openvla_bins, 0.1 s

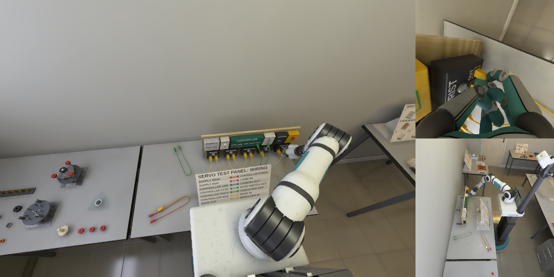R 559 100 1178, -5 12 99, -51 85 -13, 22, tips 0 32 85, 13 2 145, -6 -11 125, -3 13 145, 18 6 101. Base. Camera 1875, 0 -60 -80

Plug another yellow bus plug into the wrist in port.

128 131 127 128 128 128 41 128 128 128 128 128 128 128 128 128 128 128 128 128 128 128 128 128 128
